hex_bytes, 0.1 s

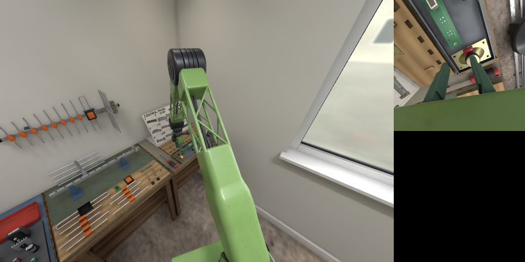R -142 702 784, 0 100 0, 60 0 -80, 45. Base. Camera 761, 0 56 83, 100 0 0

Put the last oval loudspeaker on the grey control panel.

8227907F17FC7FE8B591B800800800
